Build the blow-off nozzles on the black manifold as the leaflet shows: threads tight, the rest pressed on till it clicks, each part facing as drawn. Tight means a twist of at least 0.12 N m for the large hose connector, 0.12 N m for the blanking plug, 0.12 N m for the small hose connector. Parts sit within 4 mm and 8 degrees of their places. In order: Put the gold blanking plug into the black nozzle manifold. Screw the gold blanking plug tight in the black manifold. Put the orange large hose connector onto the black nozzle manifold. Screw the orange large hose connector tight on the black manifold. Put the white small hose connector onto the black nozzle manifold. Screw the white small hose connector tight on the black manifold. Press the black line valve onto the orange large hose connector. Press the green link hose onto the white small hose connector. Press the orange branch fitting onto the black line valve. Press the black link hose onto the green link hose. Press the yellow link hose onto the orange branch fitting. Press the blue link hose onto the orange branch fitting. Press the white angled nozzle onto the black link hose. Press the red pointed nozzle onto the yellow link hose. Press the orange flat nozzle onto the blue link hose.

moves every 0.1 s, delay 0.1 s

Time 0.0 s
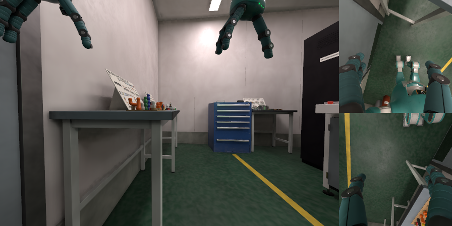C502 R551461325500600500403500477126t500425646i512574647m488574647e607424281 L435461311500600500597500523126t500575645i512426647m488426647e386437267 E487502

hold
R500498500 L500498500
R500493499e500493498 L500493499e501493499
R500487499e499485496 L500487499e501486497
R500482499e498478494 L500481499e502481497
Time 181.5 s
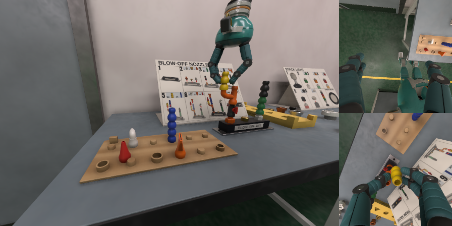C515 R543497339497600503421496561020t500481645i512520647m488517647e608454300 L417457297500600500596500528126t500575645i512426647m488426647e384426236 E484515

R497478500t500492500i500507499m500509500
R485480495500503500500
R473490489499506499500
R465504485499508499500
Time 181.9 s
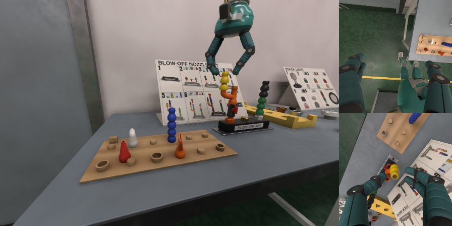C515 R540490338497600503422496563039t500472645i512528646m488527647e605452302 L417457297500600500596500528126t500575645i512426647m488426647e384426236 E484515

R461516483499510500500i500499500
R460522482499510500500e475505515
R460522482499510499500
R461521483499510499500
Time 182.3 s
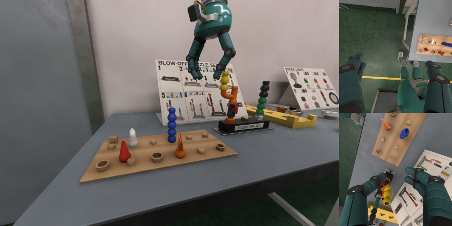C515 R524495330499600501432498573039t500472645i512528646m488527647e595454309 L417457297500600500596500528126t500575645i512426647m488426647e384426236 E484515

R462521483499510500500
R466520486500508500500
R472519489500506500500
R483517493500505500500
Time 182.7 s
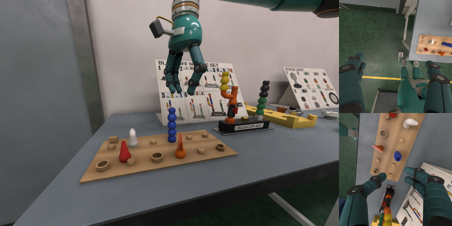C515 R508505323500600501443500582039t500472645i512527646m488527647e581457315 L417457297500600500596500528126t500575645i512426647m488426647e384426236 E484515

R493515497
R499509499499501501500
R500503500
hold
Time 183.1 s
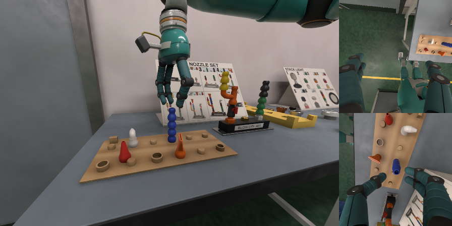C515 R503511321500600500447500585039t500472645i512527646m488527647e577461316 L417457297500600500596500528126t500575645i512426647m488426647e384426236 E484515

hold
R500508500m500499500
R500516501t500504499i500498500m500497499
R500519501t500502500m500498500
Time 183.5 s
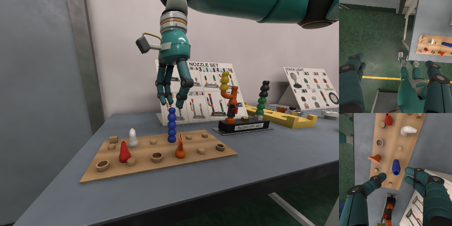C515 R503512321500600500447500585039t500472645i512527646m488527647e577462316 L417457297500600500596500528126t500575645i512426647m488426647e384426236 E484515

R499518500t500504499m500497499
R499514499t500499500i500501500m500501500e499503500
R500510500i500500501m500500501
R500504500501500500500m500501501
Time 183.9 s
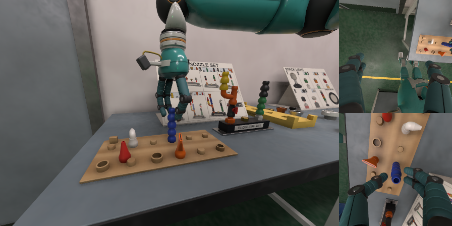C515 R503520321500600499447500585033t500475645i512526646m488525646e577465316 L417457297500600500596500528126t500575645i512426647m488426647e384426236 E484515

Ri500499500
hold
hold
Rt500504501i500495500m500494500
hold
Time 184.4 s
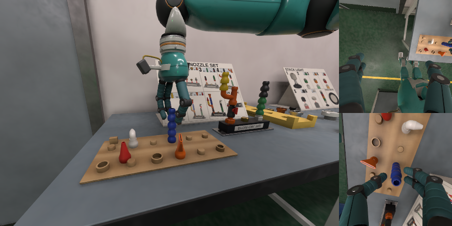C515 R503521321500600500447500585035t500473645i512525646m488526647e577465316 L417457297500600500596500528126t500575645i512426647m488426647e384427236 E484515

Rm500494499
Rt500505500i500495500m500494500
Rt500506500i500495500m500494500
Rt500506500i500495500m500495500
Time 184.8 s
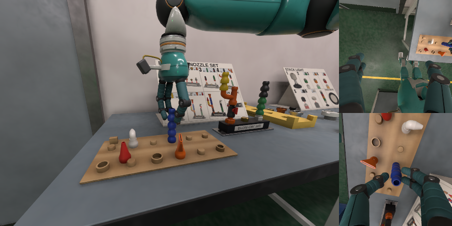C515 R503521321500600500447500585024t500478646i512520647m488519647e577465316 L417457297500600500596500528126t500575645i512426647m488426647e384426236 E484515

Rt500506500i500495500m500494500
Rt500501500i500495500m500499500
Rt500506498i500496499m500495498
Rt500515493i500490495m500488495
R500494500t500524488i500483492m500482492
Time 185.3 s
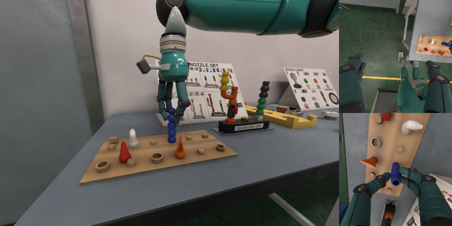C515 R503521321500600500447500585017t500481646i512516647m488516647e577465316 L417457297500600500596500528126t500575645i512426647m488426647e384426236 E484515

R499481500t500526486i500482491m500480491
R500467500t500525487i500482492
R503457501t500524488
R509453503500501500500
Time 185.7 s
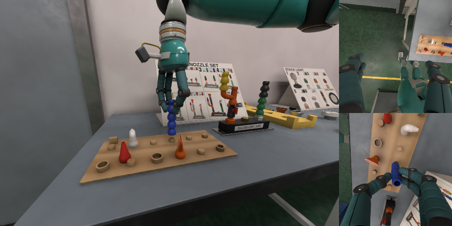C515 R502513321500600500447500585014t500484645i512515646m488515646e577462316 L417457297500600500596500528126t500575645i512426647m488426647e384426236 E484515

R516453505500502500500
R524458508501503500500
R532464512501504500500
R538468515501504500500e529479485
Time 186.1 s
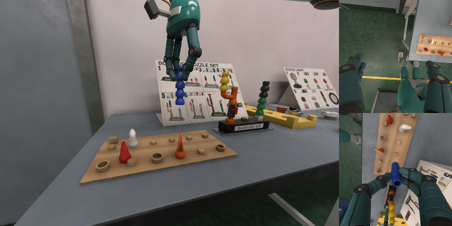C515 R509493323499600501449499586013t500484645i512515646m488515646e582452313 L417457297500600500596500528126t500575645i512426647m488426647e384426236 E484515

R540469516501504500500e529476481
R541469517500504500500e527483482
R540469517500503500500e522485483
R539469517501503500500e520483482
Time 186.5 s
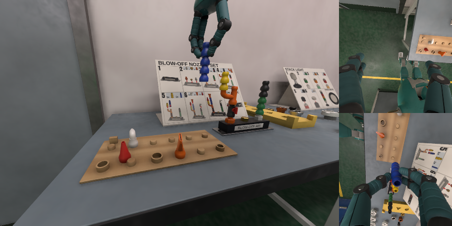C515 R527479331499600502454498589013t500484645i512515646m488515646e594444306 L417457297500600500596500528126t500575645i512426647m488426647e384426236 E484515

R539471515501504500500e518486483
R540484514501504500500e519491483
R538502514501504500500e521499484
R529518511501503500500
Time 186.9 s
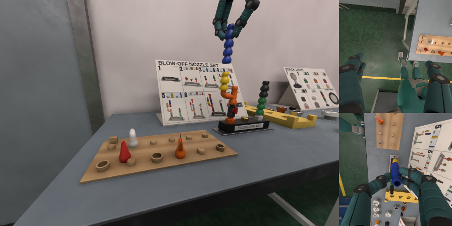C515 R544468338498600503459496591013t500484645i512515646m488515646e603438299 L417457297500600500596500528126t500575645i512426647m488426647e384426236 E484515

R514529506
R504529501
R501522500
R500513500501501500500
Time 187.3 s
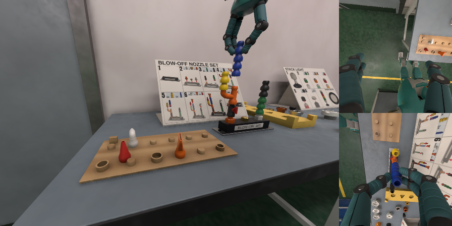C515 R552478341498600504462496592013t500484645i512515646m488515646e610442295 L417457297500600500596500528126t500575645i512426647m488426647e384426236 E484515

R500506500
R500501500500500500500
hold
hold
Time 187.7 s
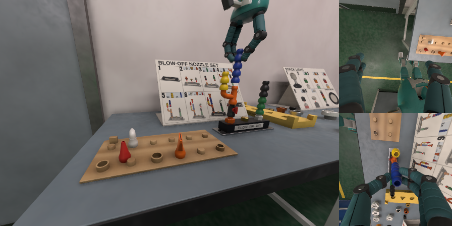C515 R552481341498600505462495592013t500484645i512515646m488515646e611443295 L417457297500600500596500528126t500575645i512426647m488426647e384426236 E484515

R499501499
R500502500
R500503500500500499500
R500504500
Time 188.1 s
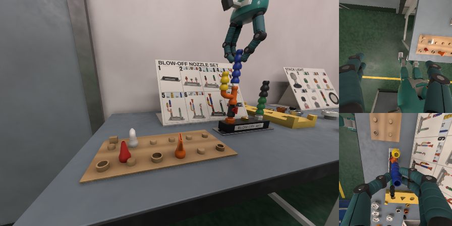C515 R552482341499600505462495592013t500484645i512515646m488515646e611443295 L417457297500600500596500528126t500575645i512426647m488426647e384426236 E484515

R500505500500500499500
R500505500t500523489i500481492m500479491
R500505500
R501506500
